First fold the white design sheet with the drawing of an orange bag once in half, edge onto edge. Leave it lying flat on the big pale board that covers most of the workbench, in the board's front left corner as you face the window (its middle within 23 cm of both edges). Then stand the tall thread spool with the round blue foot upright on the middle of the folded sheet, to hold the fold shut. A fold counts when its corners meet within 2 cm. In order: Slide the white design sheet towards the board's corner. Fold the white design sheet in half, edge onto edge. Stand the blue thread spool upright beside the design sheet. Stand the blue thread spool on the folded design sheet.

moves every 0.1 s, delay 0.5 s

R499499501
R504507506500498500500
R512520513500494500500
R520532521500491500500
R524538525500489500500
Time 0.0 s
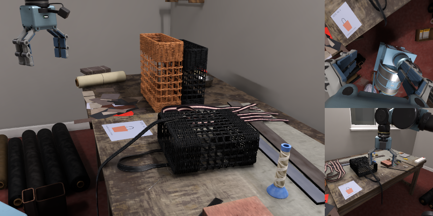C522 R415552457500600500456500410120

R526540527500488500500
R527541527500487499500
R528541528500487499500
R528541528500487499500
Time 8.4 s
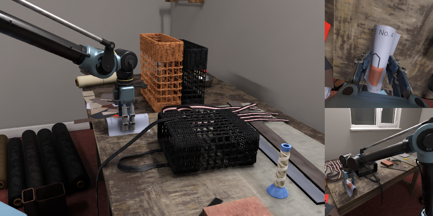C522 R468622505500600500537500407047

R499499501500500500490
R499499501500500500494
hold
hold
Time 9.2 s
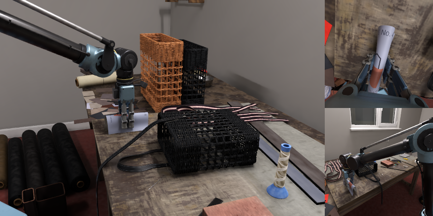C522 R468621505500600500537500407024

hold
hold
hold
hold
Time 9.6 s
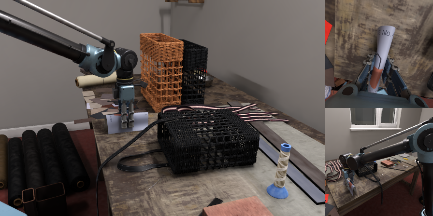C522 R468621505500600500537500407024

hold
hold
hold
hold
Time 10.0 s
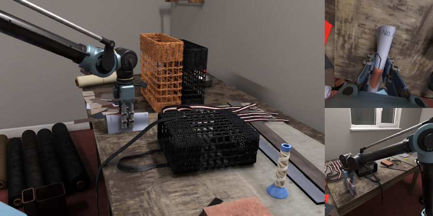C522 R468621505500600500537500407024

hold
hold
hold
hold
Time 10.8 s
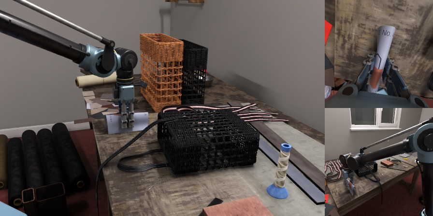C522 R468621505500600500537500407024

hold
hold
hold
hold
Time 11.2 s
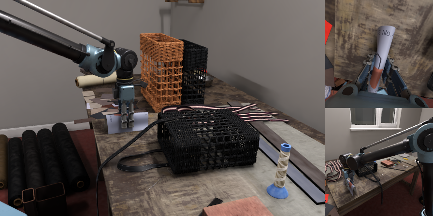C522 R468621505500600500537500407024

hold
hold
hold
hold
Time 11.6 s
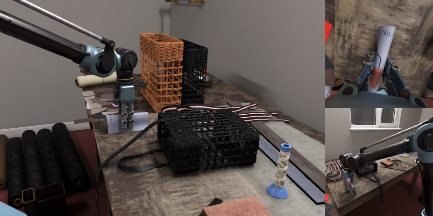C522 R468621505500600500537500407024

hold
hold
hold
hold
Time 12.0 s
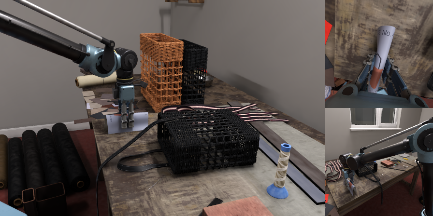C522 R468621505500600500537500407024

hold
hold
hold
hold
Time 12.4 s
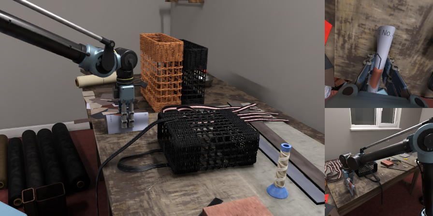C522 R468621505500600500537500407024

hold
hold
hold
hold
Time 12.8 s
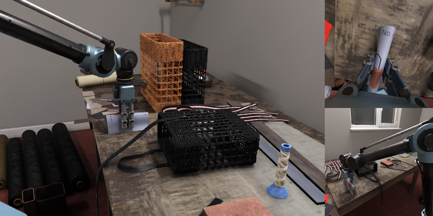C522 R468621505500600500537500407024

hold
hold
hold
hold
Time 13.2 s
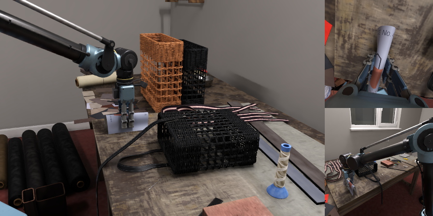C522 R468621505500600500537500407024

hold
hold
hold
R500501500500500499490
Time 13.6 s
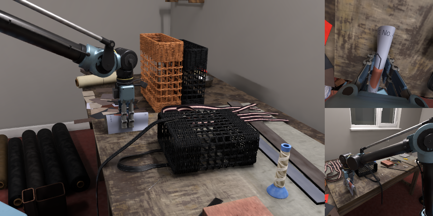C522 R468621505500600500537500407024

R500502500500500499490
R499501500500500500490
R499499501500500500493
R499499501500500500494
hold
R499500500500500500495
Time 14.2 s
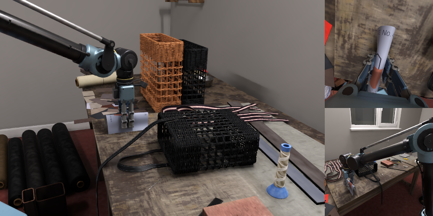C522 R468621505500600500537500407023

hold
hold
R499499501
hold
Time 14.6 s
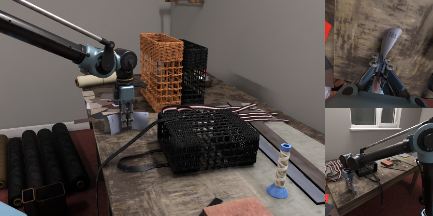C522 R468622505500600500537500407003

hold
R500492500494498496500
R500486499488495492500
R500486500485494490500
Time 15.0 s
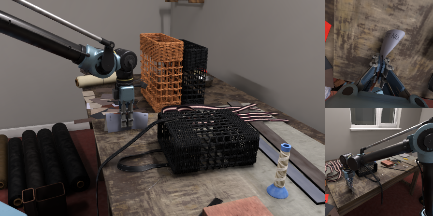C522 R468622505500600500537500407002

R501492499485494489500
R501497499486494489500
R501498499486494489500
R501498499485495489500
R501497499485495489500
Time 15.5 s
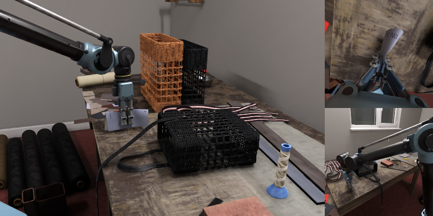C522 R468618504509599488541485410002

R501497499485494490500
R502497499485494490500
R502498499485494489500
R501498499486494489500
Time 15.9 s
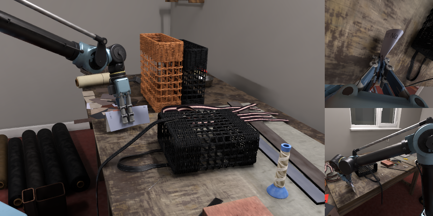C522 R469617503525592471544462419002

R501497499486495489500
R501497499485495490500
R502497499485495490500
R501497499485495489500
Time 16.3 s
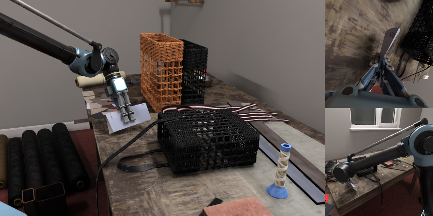C522 R470616503539582457543443430002

R501497499485494489500
R501498500485494489500
R501497500486495490500
R501497499486495490500
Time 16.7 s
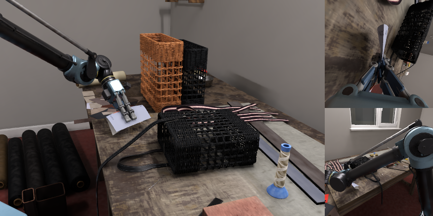C522 R471615502556563445537422449002

R501497499485494489500
R501498500486495490500
R500498500491497493500
hold
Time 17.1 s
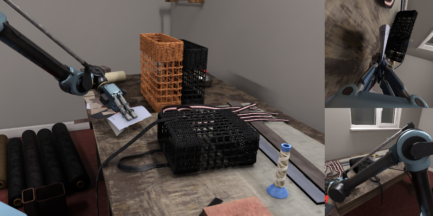C522 R472615501568542440527409468002

R499499500
hold
R500499501500500500540
R499499501500500500540
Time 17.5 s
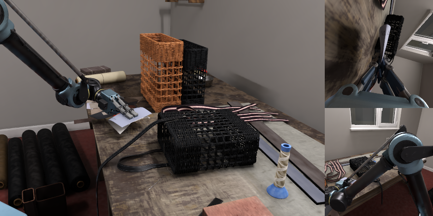C522 R473614501577522439517402486002

R499500500500500500540
R499500500500500500540
R499499500500500500540
R499499501500500500532
hold
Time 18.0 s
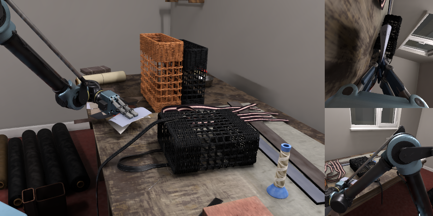C522 R473614501577521439516402487004

hold
hold
hold
hold
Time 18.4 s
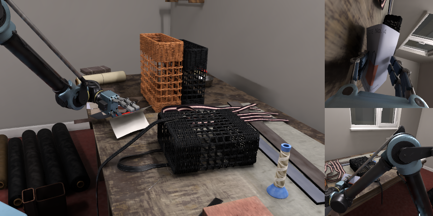C522 R473614501577521439516402487087

hold
R501499499504500506510
R502500498509500511500
R503500496512500514500
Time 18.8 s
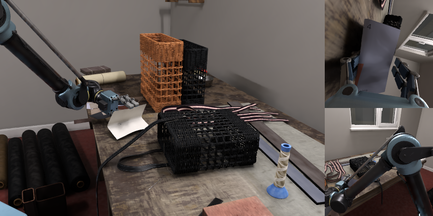C522 R473614501577521439516402487090

R503501497512500515500
R503500497512500515500
R502500498512500514500
R498500501512499514500
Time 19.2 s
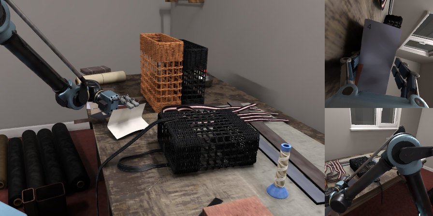C522 R473614501576524440519403485090

R493500505511499514500
R479499517509499511500
R467496526507500509500
R465484528507500508500
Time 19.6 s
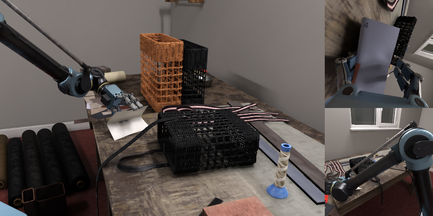C522 R475614499567551446540414468100

R473470521508500509500
R482459514507500509500
R490456508507500508500
R494460505506500507500
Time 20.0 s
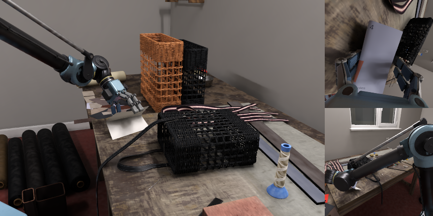C522 R472615502557568454553427458100

R495467503505500506500
R497481502
R499492501
hold
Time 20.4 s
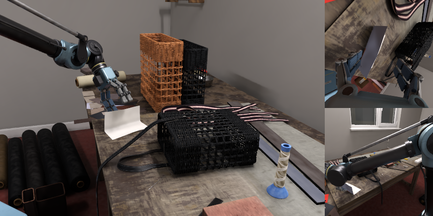C522 R460605511548579462562438451100

hold
R501499498
R510493490502503499500
R520486479505506498500
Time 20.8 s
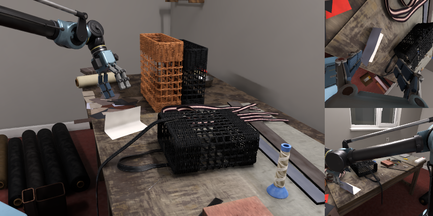C522 R458592512541585467567447447100

R529480469507509497500
R533478465508510497500
R537478463508510497500
R537480462508510496500
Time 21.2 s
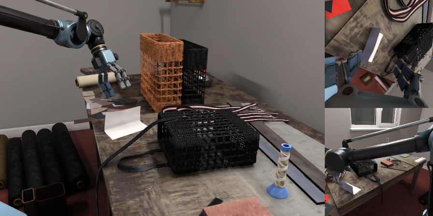C522 R459591512542585467567447447100

R538485461508511496500
R539490461508510496500
R540495461507510496500
R539497460507510496500
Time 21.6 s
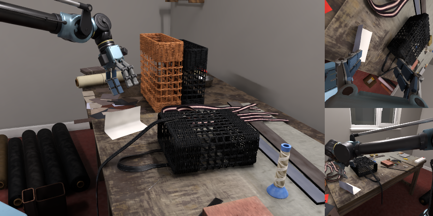C522 R469585501540587470559451436100

R539499460507510496500
R539499459507509496500
R540499460507509496500
R540499460507510496500
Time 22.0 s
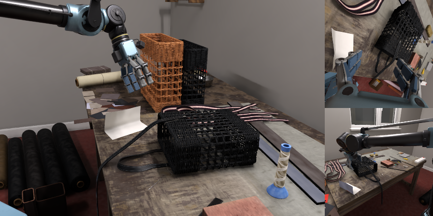C522 R485579486539588475547457423100

R539499460507510496500
R539499460507510496500
R540499460507510496500
R540499460507510496500
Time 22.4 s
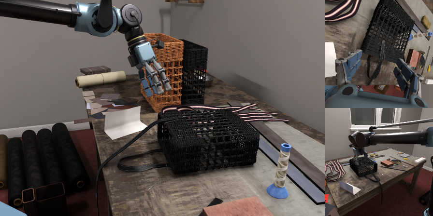C522 R502578470540589479534464413100

R540499460506509496500
R539499460507509496500
R540500460507510497500
R540499460507510497500
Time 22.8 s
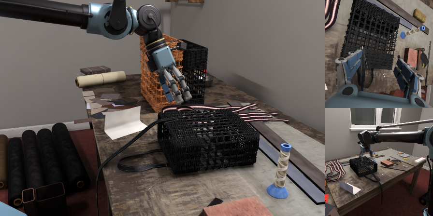C522 R520578452541590484518474405100

R539499461507509496500
R537499462506509496500
R533499466506508497500
R528499472505507497500
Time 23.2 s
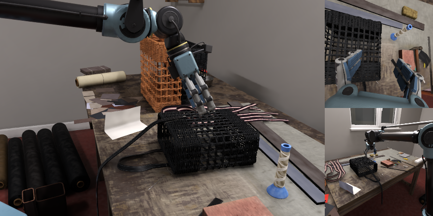C522 R535578438543590487506483402100

R522499477504506497500
R517500484503505498500
R509499491
hold
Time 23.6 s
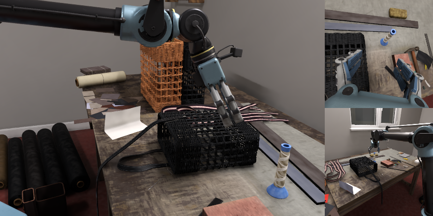C522 R551578422544589490492493401100

R499498500
hold
R501500500500500500470
R509510500
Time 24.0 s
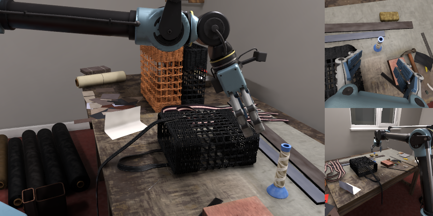C522 R561578412546589492483500401100

R519522500
R528532499
R532535499
R531533498
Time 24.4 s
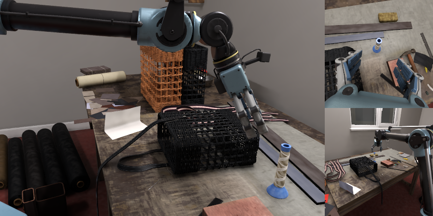C522 R562578411546588492483500401100

R528528497
R523521496
R519517497
R514512498
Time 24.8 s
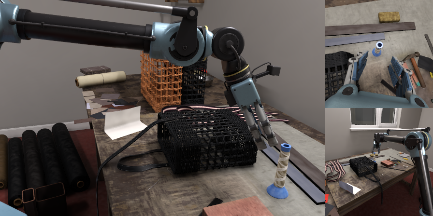C522 R571588411546589492483500402070

R510508499
R505503500
hold
hold
